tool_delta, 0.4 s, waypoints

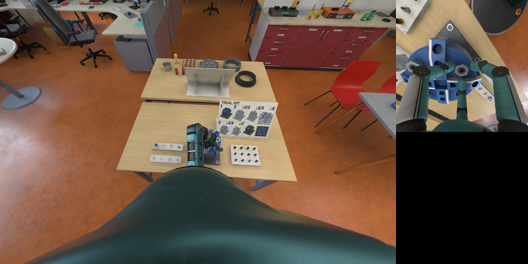R 55 758 351, 0 100 0, -97 0 -26, 38, tips 0 -27 152, 24 14 152, -24 14 152. Camera 964, 0 85 53, 100 0 0

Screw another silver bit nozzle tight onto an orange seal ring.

R500500500500500464501t500499501i500500500m500500500
